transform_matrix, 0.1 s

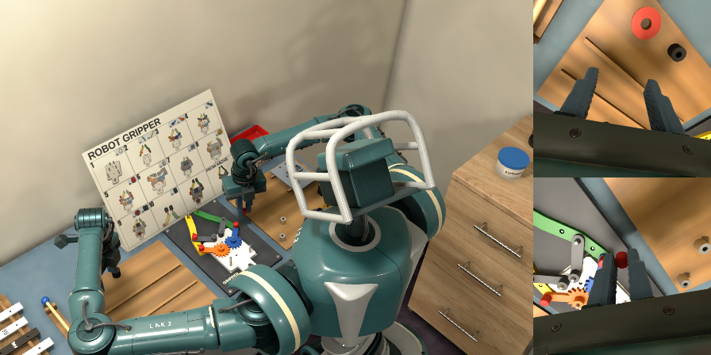R 459 -87 72, -1 0 -100, -37 -93 1, 14. L 479 337 108, 0 0 -100, 51 -86 0, 52. Base. Camera -429 694 1386, 51 -49 -71, -67 -74 3
right matrix: 0.928 -0.374 -0.008 0.459 -0.374 -0.928 -0.003 -0.087 -0.006 0.006 -1.000 0.072; gripper: 0.014
left matrix: 0.861 0.509 -0.004 0.479 0.509 -0.861 0.002 0.337 -0.003 -0.004 -1.000 0.108; gripper: 0.052
base: 0.000 0.000 0.000

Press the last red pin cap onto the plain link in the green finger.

right matrix: 0.928 -0.373 0.000 0.489 -0.373 -0.928 0.000 -0.054 0.000 0.000 -1.000 0.065; gripper: 0.008
left matrix: 0.861 0.509 -0.004 0.479 0.509 -0.861 0.001 0.337 -0.003 -0.003 -1.000 0.108
